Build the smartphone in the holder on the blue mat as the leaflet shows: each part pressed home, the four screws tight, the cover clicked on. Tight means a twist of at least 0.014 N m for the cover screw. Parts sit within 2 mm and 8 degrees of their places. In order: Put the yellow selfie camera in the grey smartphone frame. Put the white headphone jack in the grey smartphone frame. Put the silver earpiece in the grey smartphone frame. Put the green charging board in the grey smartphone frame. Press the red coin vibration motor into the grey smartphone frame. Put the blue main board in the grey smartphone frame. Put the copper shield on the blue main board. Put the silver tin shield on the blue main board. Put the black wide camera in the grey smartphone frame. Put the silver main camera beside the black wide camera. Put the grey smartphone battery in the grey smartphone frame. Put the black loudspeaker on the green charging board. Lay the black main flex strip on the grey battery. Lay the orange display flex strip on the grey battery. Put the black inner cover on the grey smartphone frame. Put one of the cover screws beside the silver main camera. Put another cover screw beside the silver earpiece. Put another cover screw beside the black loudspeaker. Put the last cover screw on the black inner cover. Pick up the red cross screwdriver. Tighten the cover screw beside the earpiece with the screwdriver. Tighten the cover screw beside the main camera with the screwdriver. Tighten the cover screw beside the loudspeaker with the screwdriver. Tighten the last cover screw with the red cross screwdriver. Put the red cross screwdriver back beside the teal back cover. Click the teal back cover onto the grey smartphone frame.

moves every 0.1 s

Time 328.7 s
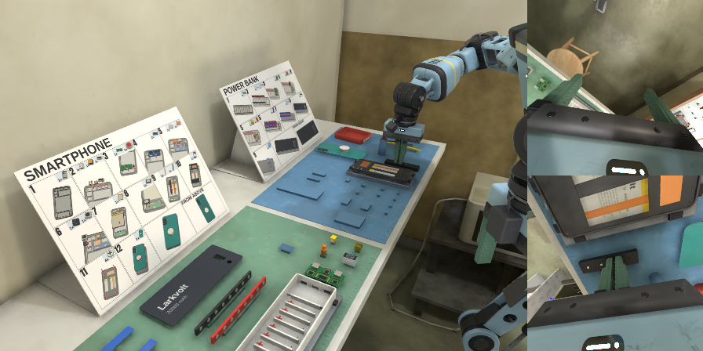C528 R607648549500600500414500551004e671568582 L578599353500600500507500400110e626558294

R500498500500500500497
R500494501
R500489501
R498485501500500500515
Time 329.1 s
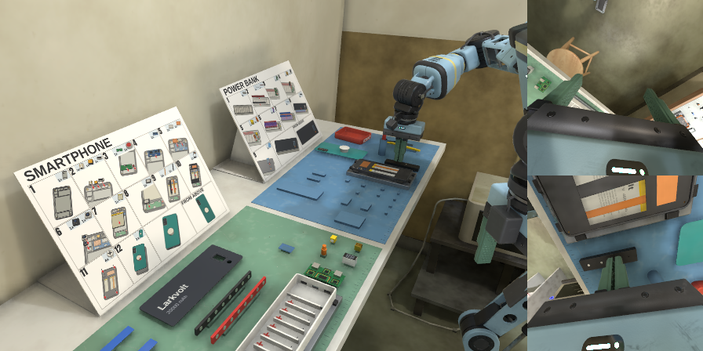C528 R607645549500600501414500551003e672567583 L578599353500600500507500400110e626558294

R489486500500500500504
R478489499
R470494499
R466498499
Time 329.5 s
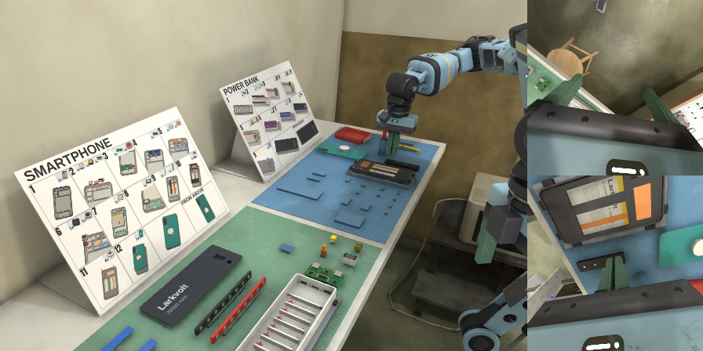C528 R598641549500600500414500551003e667572582 L578599353500600500507500400110e626558294

R465501499
R466501499
R469500499
R472501499e476511493
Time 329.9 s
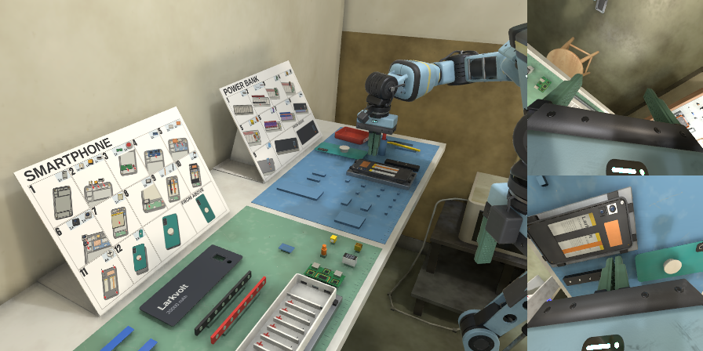C528 R584641549501600500414500551003e655582579 L578599353500600500507500400110e626558294

R478504499
R485507499
R493508500
R497506501
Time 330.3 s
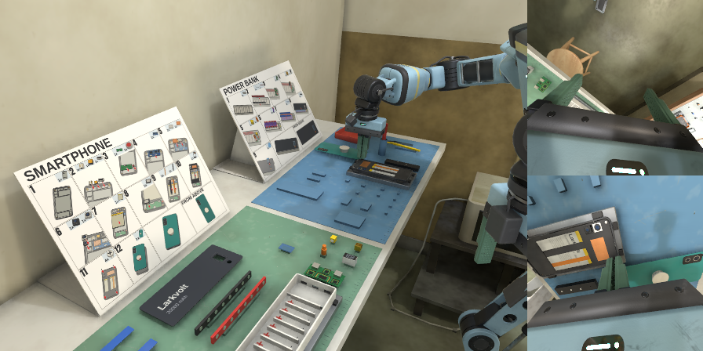C528 R577643549500600500414500551003e648585577 L578599353500600500507500400110e626558294

hold
R500501500
hold
hold
R500498500
